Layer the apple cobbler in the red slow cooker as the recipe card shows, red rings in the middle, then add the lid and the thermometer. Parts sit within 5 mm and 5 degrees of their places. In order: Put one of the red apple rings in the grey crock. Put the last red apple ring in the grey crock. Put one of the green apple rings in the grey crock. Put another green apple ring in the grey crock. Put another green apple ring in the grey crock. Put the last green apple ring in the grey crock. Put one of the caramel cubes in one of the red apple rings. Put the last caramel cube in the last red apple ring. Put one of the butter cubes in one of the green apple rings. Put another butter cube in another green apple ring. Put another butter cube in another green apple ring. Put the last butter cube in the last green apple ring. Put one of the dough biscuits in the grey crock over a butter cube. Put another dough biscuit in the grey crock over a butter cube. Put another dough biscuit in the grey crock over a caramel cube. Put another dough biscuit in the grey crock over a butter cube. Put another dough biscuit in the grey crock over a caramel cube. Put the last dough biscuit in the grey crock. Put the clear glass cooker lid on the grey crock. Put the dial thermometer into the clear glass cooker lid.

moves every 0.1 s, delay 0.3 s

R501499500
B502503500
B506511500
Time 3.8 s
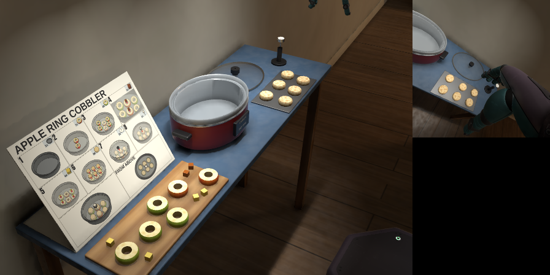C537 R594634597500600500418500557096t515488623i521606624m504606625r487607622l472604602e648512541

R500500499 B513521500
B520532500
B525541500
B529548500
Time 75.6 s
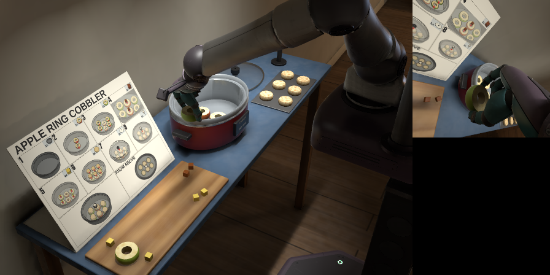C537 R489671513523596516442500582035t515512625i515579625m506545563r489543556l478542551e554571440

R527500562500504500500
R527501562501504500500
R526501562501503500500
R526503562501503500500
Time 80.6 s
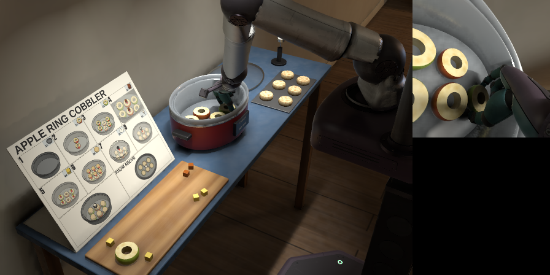C537 R514711574525596513453501588038t515510625i515580625m506545563r489543556l478542551e520590491

Rm500500506r500498507l500498505
Rm500500506r500500504
Rt500501500m500500505r500500504l501500503
Rl501500502
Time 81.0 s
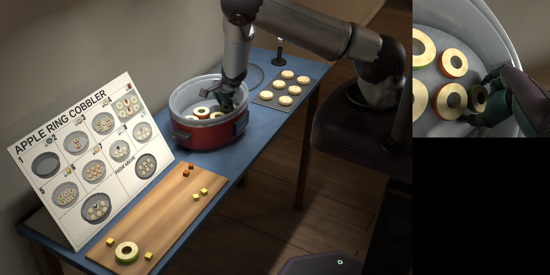C537 R514711574525596513453501588045t515505625i515587625m506544569r490541560l479539554e520590491

Rm500500502r500500502
Rl500500502
Rr500499501
hold
R501498500r500499501
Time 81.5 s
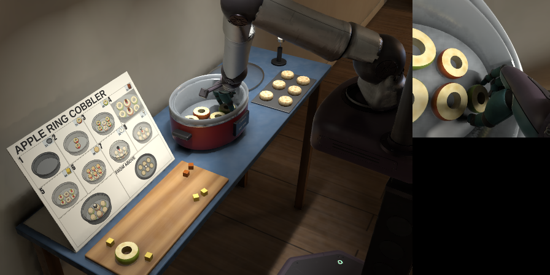C537 R514711574525596513453501588045t515506625i515588625m506544574r490541565l479539559e520590491

R501489500
R500478499
R500463497500499500500
R499452495500497500500
R497443492500495501500
R495440488500493501500
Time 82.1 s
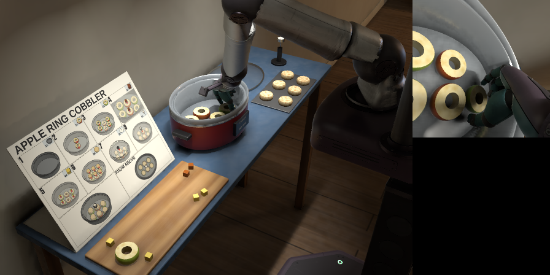C537 R514707574525596513453500588045t515506625i515588625m506544574r490540566l479539559e522585490

R492441479500490501500
R489445469500487500500
R485456457500484500500
R481467449499482500500
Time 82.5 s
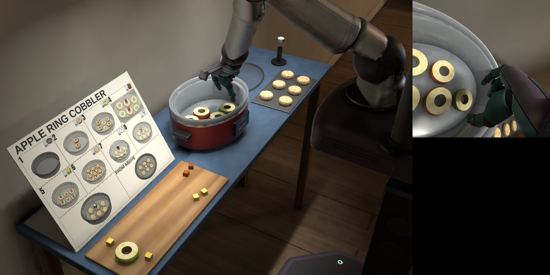C537 R512690571523596514448500585045t515506625i515588625m506544574r490540566l479539559e532570485

R478478444499482501500
R478485441499482501500
R478490440499482501500
R478493440499481500500
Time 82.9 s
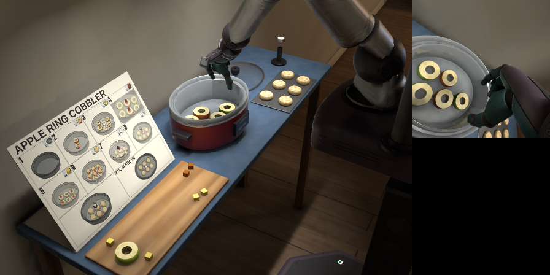C537 R507676558520596518434500575045t515506625i515588625m506544574r490540566l479539559e544560476

R476494440499481500500
R476496439499482500500
R475497439499482501500
R474498439498483501500
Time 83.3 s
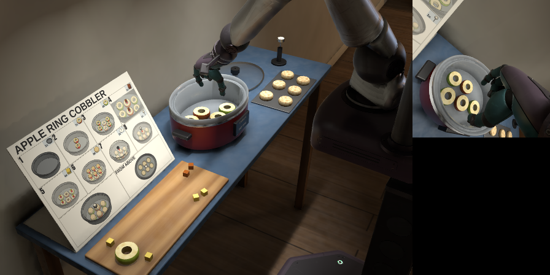C537 R499673540516597521421500561045t515506625i515588625m506544574r490540566l479539559e552556467

R475499440498482501500
R476501440498482501500
R478501440499482501500
R478501440499483500500
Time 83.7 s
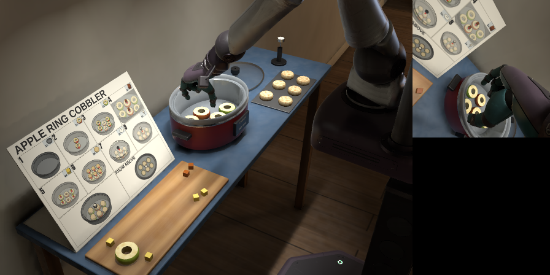C537 R491672521511597522410500545045t515506625i515588625m506544574r490540566l479539559e556556461

R478501440499483500500
R477500440499483500500
R477501441499483501500
R477503441498482501500
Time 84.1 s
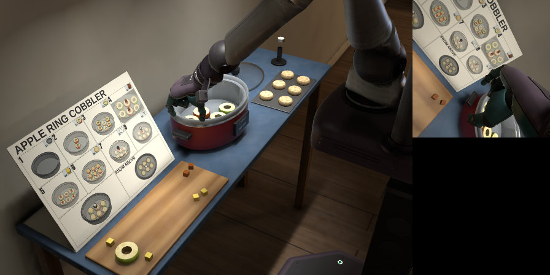C537 R483673502507597523404500527045t515506625i515588625m506544574r490540566l479539559e559556457

R477504442498482501500
R477505442498483500500
R476506441499483500500
R475507440499483500500
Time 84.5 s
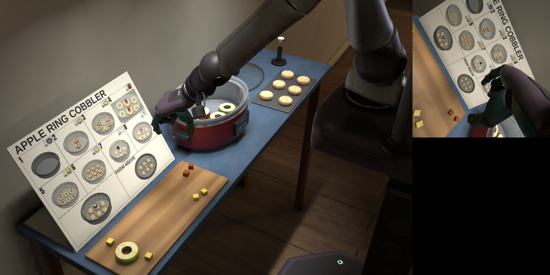C537 R475674483502597523400500508045t515506625i515588625m506544574r490540566l479539559e558557455

R474509439499482500500
R475511441499483500500
R477514443499483500500
R479517446499483500500
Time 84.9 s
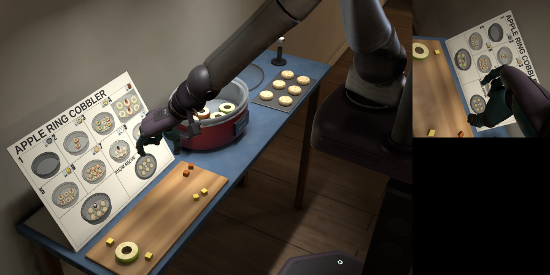C537 R467676465498597522401500490045t515506625i515588625m506544574r490540566l479539559e554561454

R479524449499484501500
R479531453499485501500
R481541457499486501500
R484547462499488500500
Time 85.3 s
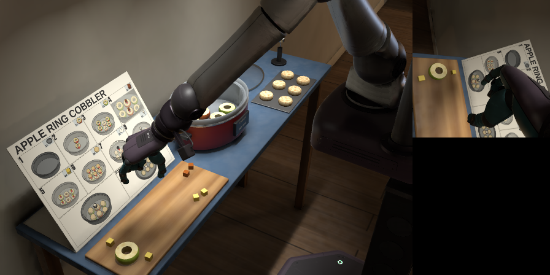C537 R459681447495598521404501471045t515506625i515588625m506544574r490540566l479539559e547566453

R489550470499490500500
R491549479499493500500
R494543487
R496535493499497501500
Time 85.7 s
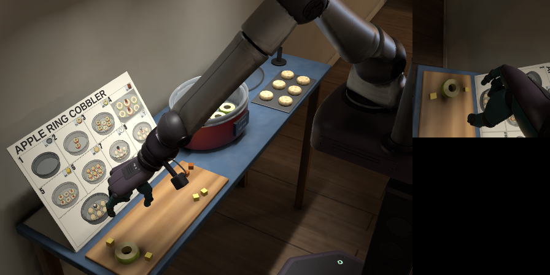C537 R452693433492598520409501458045t515506625i515588625m506544574r490540566l479539559e538578451

R498522496
hold
hold
hold
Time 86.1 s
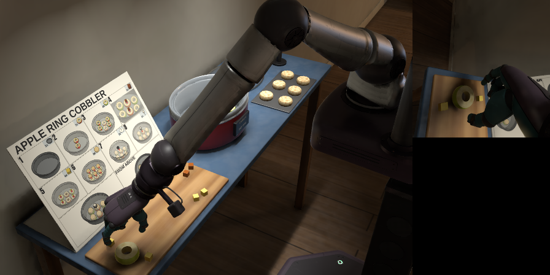C537 R450707429491598519412501453045t515506625i515588625m506544574r490540566l479539559e533588449

hold
R502503500
R502507499
R502511499
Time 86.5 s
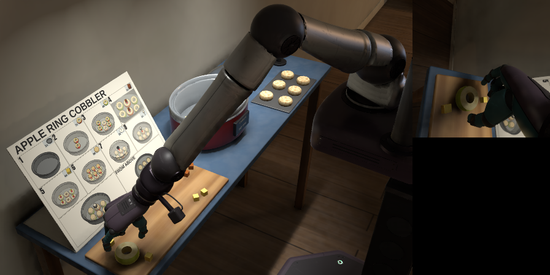C537 R450709429490598518412500452045t515506625i515588625m506544574r490540566l479539559e532589449

R501515499
R501516499
R500516498
R500514498
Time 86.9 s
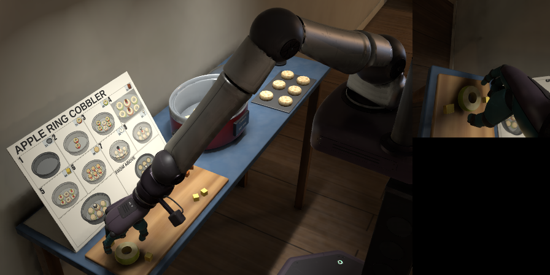C537 R450712428490598518412500453045t515506625i515588625m506544574r490540566l479539559e532591448

R500510498
R501506499
hold
hold
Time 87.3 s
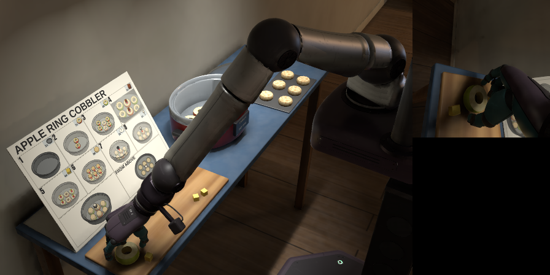C537 R450717428490598518412500453045t515506625i515588625m506544574r490540566l479539559e531595447

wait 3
Rt500503500i500495500
hold
Rt500503500i500495500
Rt500503500i500495500
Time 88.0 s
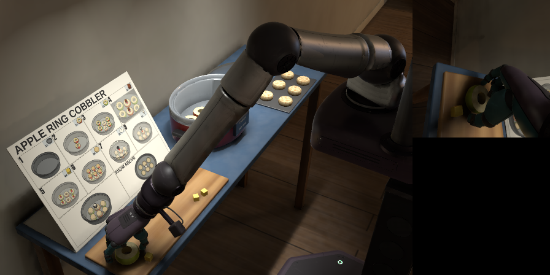C537 R450717428490598518412500452044t515506625i515587625m506544574r490540566l479539559e531596446

Rt500503500i500495500
Rt500503500i500495500
Rt500499500i500499500
Rt501504500i501496500m500500499
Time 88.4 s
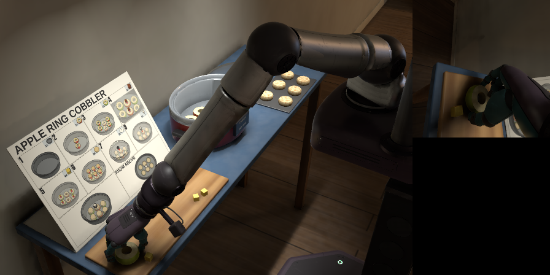C537 R450717428490598518412500453037t515510625i515580625m506544574r490540566l479539559e531596446

Rt501509499i501492499m500500497r500500497l500501498
Rt501512499i501489499l501500497
Rm500500497r500500497l501500497
Rt500512499i501487498m500500497r500500497l501501498
Rm500500497l501500498
Rm500500497r500500497l500500498
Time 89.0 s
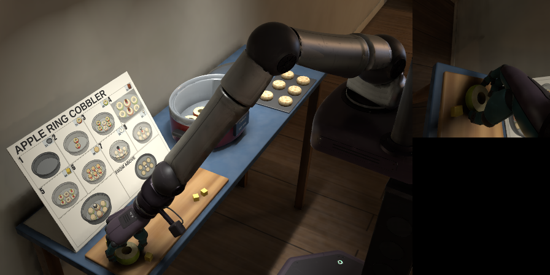C537 R450717428490598518412500453034t515512624i515578625m506544571r490540563l479539557e531596446

Rt501513499m500500497l500500498
Rm500500497r500501497l500500498
hold
R501493500m500500497r500501498l500501498
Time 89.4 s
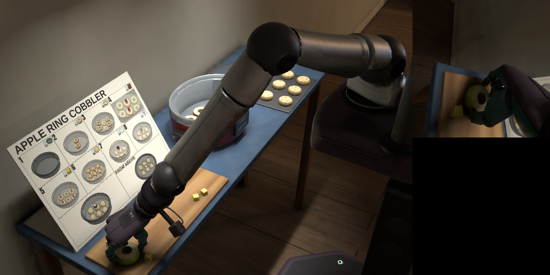C537 R450717428490598518412500453034t515511624i515577625m506544567r490540560l479540554e531596446

R500483501
R501470503500501500500
R503457506m500501499r500501499l500501499
R506449512
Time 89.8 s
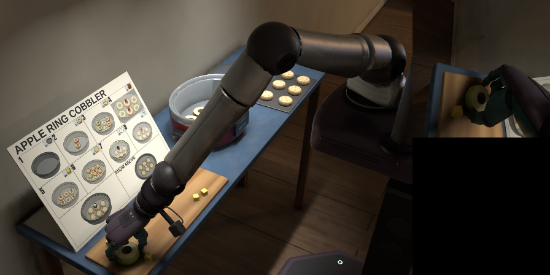C537 R450716428490598518412500453034t515511624i515577625m506544564r490541557l479541552e531595447

R508444518500501500500
R510442524500502500500r500501499
R512442530500503500500
R513446537
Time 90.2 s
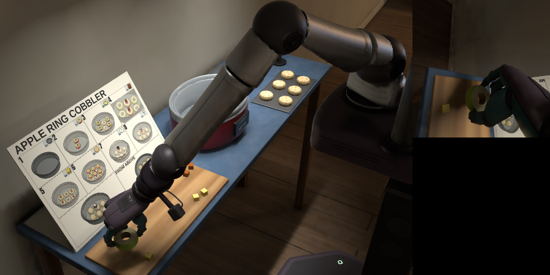C537 R450702430490598518412500453035t515511624i515577625m506545563r490542556l478541551e534583451

R514452545500503500500
R516461551500503499500
R517469556500503499500
R519475558500504499500
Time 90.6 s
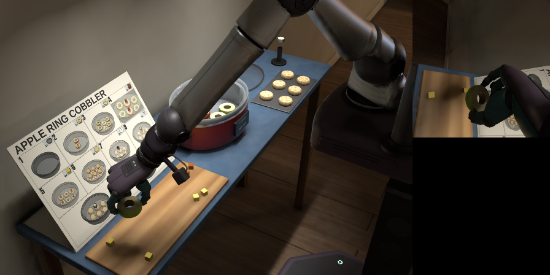C537 R454685441490598518410499456035t515511624i515577625m506545563r490543556l478542551e540569461

R521480559
R523483560501503500500
R523485561501503500500
R522488562500503500500
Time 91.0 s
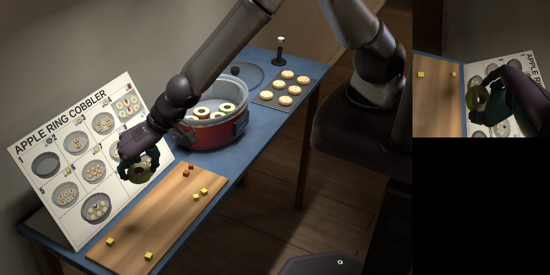C537 R459677458492598519409500459035t515511624i515577625m506545563r490543556l478542551e545559474

R522490563500503500500
R522493564500503500500
R524494564500503500500
R524495564500503500500
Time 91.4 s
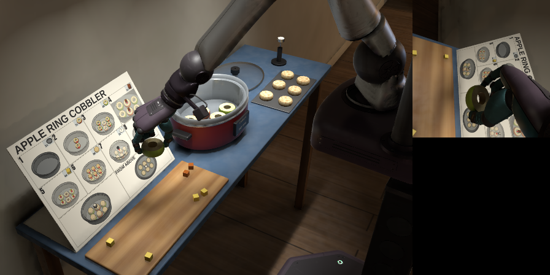C537 R466673478492598519407500462035t515511624i515577625m506545563r490543556l478542551e550553489

R523495563500503500500
R522496563500503500500
R522496563
R522497563500503500500
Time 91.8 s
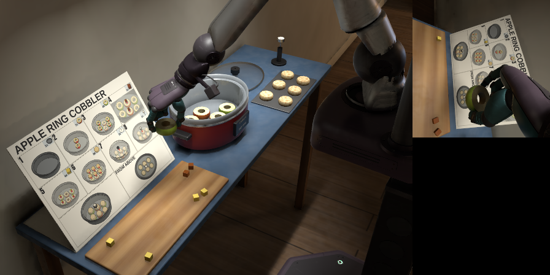C537 R473671498493598520406500465035t515511624i515577625m506545563r490543556l478542551e556551505

R523498563
R522499562500503500500
R522498561500503500500
R522499561500503500500
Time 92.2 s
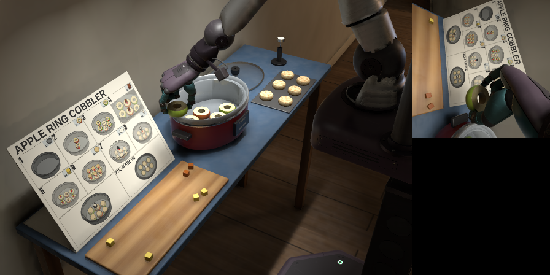C537 R479671517493598520405500468035t515511624i515577625m506545563r490543556l478542551e564552522

R523500563500503500500
R523501564
R520501564500503500500
R519502564
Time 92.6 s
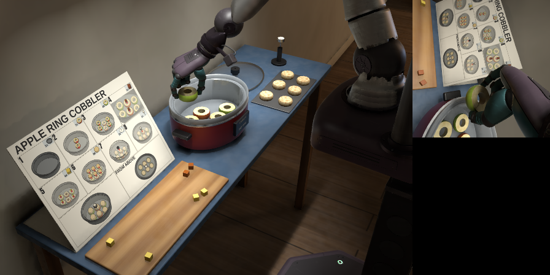C537 R486671536494598520404500471035t515511624i515577625m506545563r490543556l478542551e575556538

R520505564500503500500
R521508563500503500500
R522510562500503500500e538536536
R522515559500503501500e534538533
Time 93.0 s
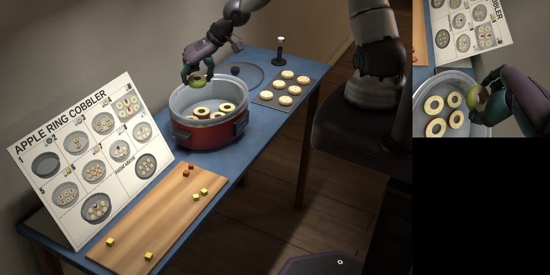C537 R492672556495598520404500473035t515511624i515577625m506545563r490543556l478542551e588564552

R521522555
R517533543500502500500
R511545526
R505553510
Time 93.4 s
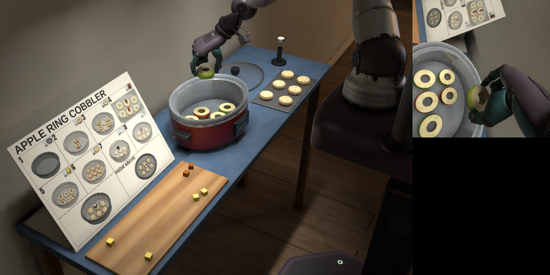C537 R498676575495598520403500476035t515511624i515577625m506545563r490543556l478542551e599575563

R502556501
R501551498
R501543498
R501530499
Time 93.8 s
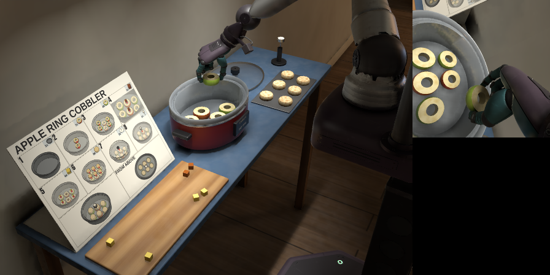C537 R501691581496598520403500477035t515511624i515577625m506545563r490543556l478542551e598585569

R501518499
hold
hold
hold
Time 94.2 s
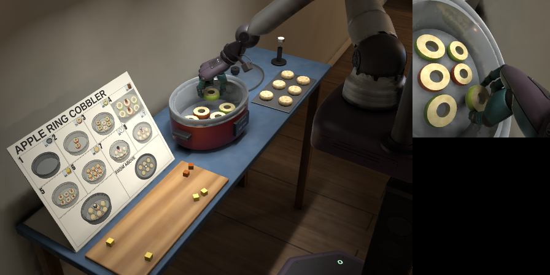C537 R501702581496598520403500477035t515511624i515577625m506545563r490543556l478542551e594592572

R500499499
hold
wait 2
R500499498
hold
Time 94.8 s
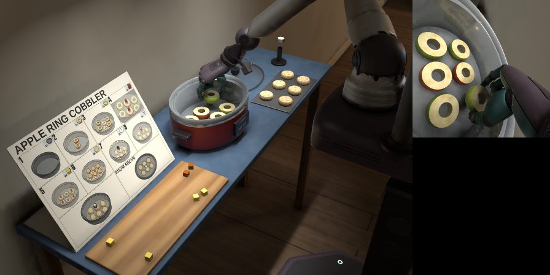C537 R501703581496598520403500477035t515511624i515577625m506545563r490543556l478542551e594592572

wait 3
R501500500
R501503500
R501506501
R501508501
R501508501
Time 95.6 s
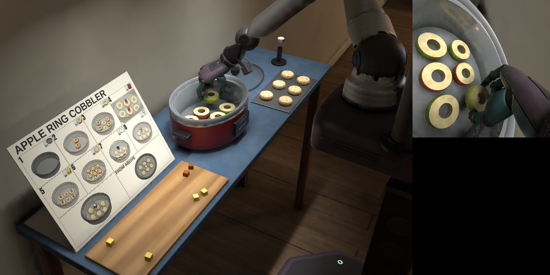C537 R501703581496598520403500477035t515511624i515577625m506545563r490543556l478542551e593592572

R501508500
R500507500
R500507499
R500507499
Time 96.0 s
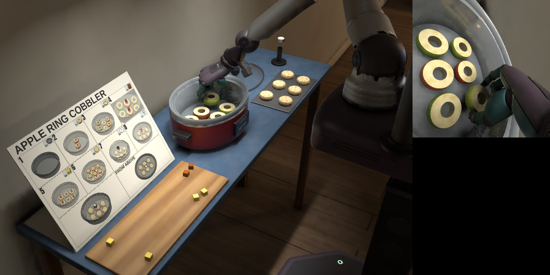C537 R501706582496598520403500477035t515511624i515577625m506545563r490543556l478542551e593594573

R501507499
R502506500
R502505500
R501504500
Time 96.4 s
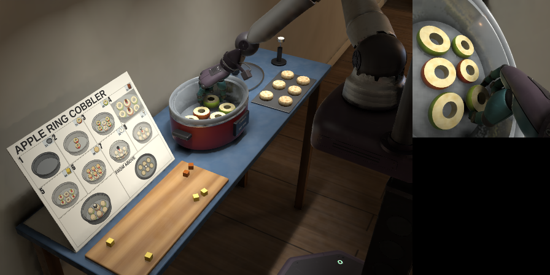C537 R501709582496598520403500477035t515511624i515577625m506545563r490543556l478542551e592596573

R501503499
R500503499
R500503499
R500503499
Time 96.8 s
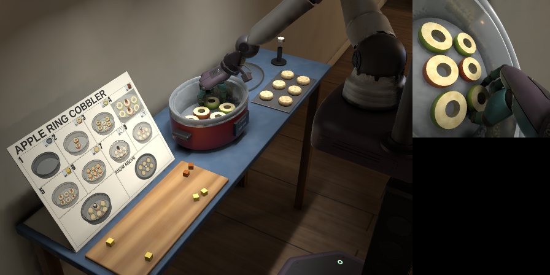C537 R501710582496598520403500477035t515511624i515577625m506545563r490543556l478542551e592597574

R500503499
R501499499
hold
hold
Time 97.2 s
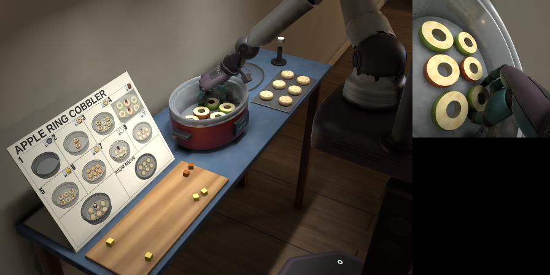C537 R501711582495598520403500477035t515511624i515577625m506545563r490543556l478542551e591597574

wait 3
Rt501509499i501492499
Rt500503500i500498500
Rt500499500i500501500
Rt500497500i500503500
Rt500495500i500506500m500500501r500500501
Rt500494500i500509500m500499505r500497503l500499501
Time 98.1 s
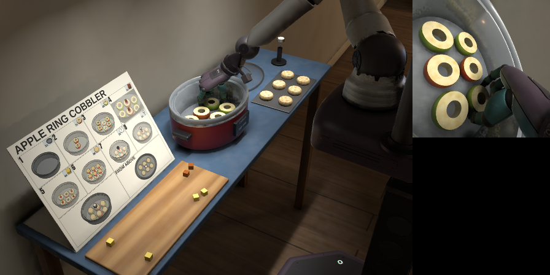C537 R501711582496598520403500477037t515510624i515579625m506545563r490543556l478542551e591597574

Rt500498500i500506500m500498507r500498506l501498505
Rm500498508r500499504l500499504
Rm500500506r500500503l500499503
Rt500501500m500501504r500500502l500500502
hold
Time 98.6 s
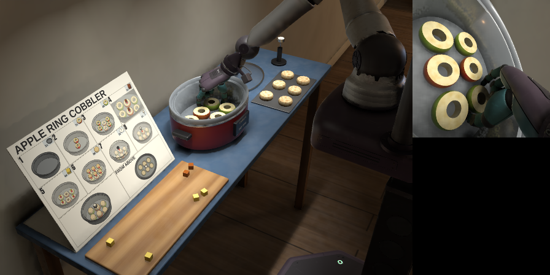C537 R501711582496598520403500477045t515505624i515587625m506543568r490540560l479540554e591597574

Rr500500502l500500502
Rm500500501r500500502
Rr500500502l500500502
Rr500500502l501500502
R500497499
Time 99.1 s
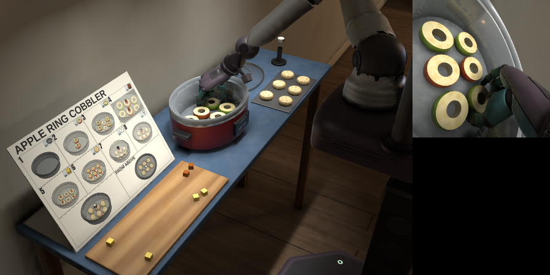C537 R501711582496598520403500477044t515506624i515587625m506544574r490540565l478539558e591597574

R501488499
R501476499
R501462498
R500452497500501500500
R499445494499502500500
R498442491499503500500
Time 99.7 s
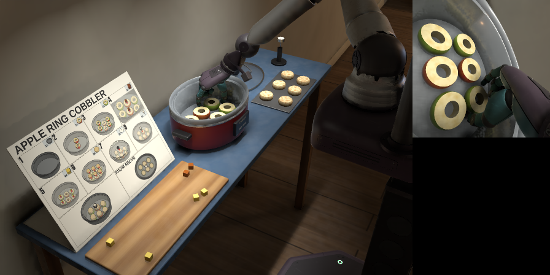C537 R501707582496598520403500477044t515506624i515587625m506544574r490540566l479539559e593593573

R497441487498504500500
R496443480498506500500
R493451468497508499500
R490461456496511499500
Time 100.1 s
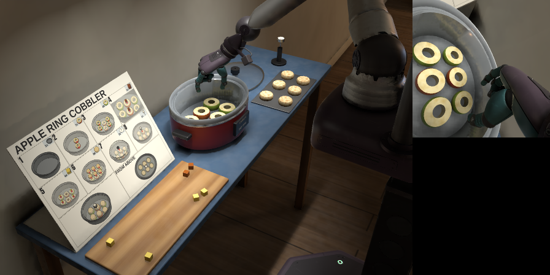C537 R501690580496598520402500479044t515506624i515587625m506544574r490540566l479539559e596581567

R488473447495512499500
R488481443495513500500
R487488441495513500500
R487493440495513500500
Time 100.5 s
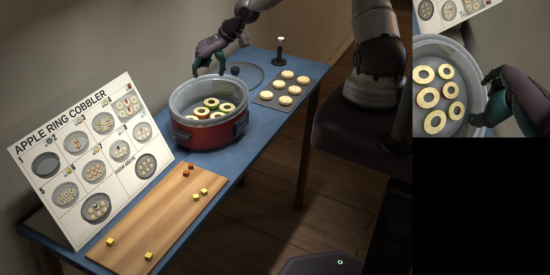C537 R498676570498599517401500488044t515506624i515587625m506544574r490540566l479539559e591565554

R488497439495513500500
R489500439495513500500
R489502439495513501500
R489503440496513501500
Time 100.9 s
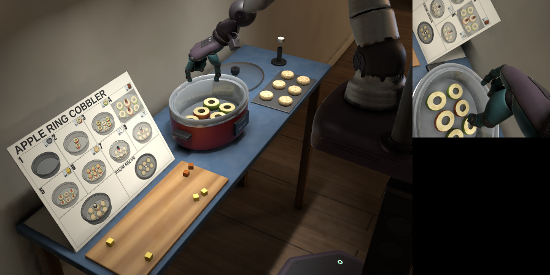C537 R494672552501599511400500502044t515506624i515587625m506544574r490540566l479539559e578554536

R488506441496512501500
R487509441496512501500
R487515443496512501500e465505434
R487522444497512501500e464512435
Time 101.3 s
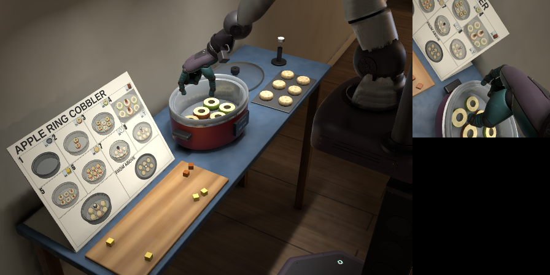C537 R490674533501600505401501516044t515506624i515587625m506544574r490540566l479539559e565549514

R488530450498510501500e462519440
R489537456499509501500e461525446
R492544465499508501500e459532456
R495550473500506501500e458537466
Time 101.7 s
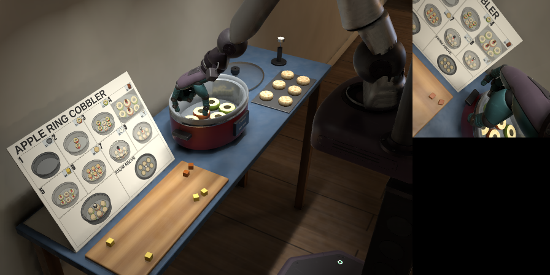C537 R486679515501600501404501529044t515506624i515587625m506544574r490540566l479539559e553551495

R498553481500504500500e458540477
R500552486500503500500e461540485
R501545491e468535492
R501535494e475529497
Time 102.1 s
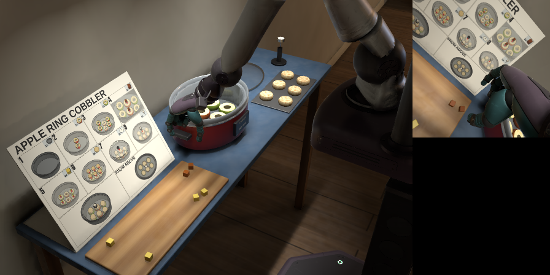C537 R482693504500600500407500537044t515506624i515587625m506544574r490540566l479539559e540562483

R500522497e484519499
Re492510500
hold
hold
